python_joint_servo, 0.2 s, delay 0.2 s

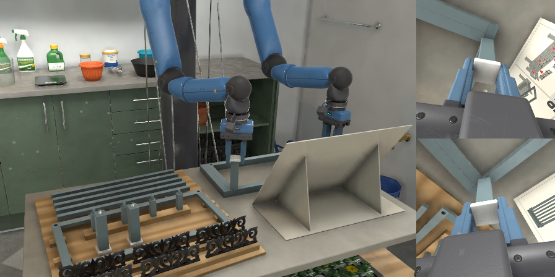R joints -10 12 92 0 -103 -132, 503 -142 977, 1 0 -100, 62 79 0, 33. L joints -1 22 78 0 -101 91, 566 212 982, -1 0 -100, 100 1 -1, 33. Torso joints 845. Base. Camera 1412 -826 1492, -78 50 -37, 53 85 2
right.servo_j([-0.174, 0.206, 1.603, -0.001, -1.804, -2.304])
right.gripper.move(0.033)
left.servo_j([-0.009, 0.383, 1.365, -0.002, -1.762, 1.588])
left.gripper.move(0.033)
torso.move(0.845)
base.move(0.000, 0.000, 0.000)

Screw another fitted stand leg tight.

right.servo_j([-0.174, 0.206, 1.602, -0.002, -1.803, -2.304])
right.gripper.move(0.000)
left.servo_j([-0.012, 0.378, 1.374, -0.013, -1.759, 0.676])
left.gripper.move(0.000)
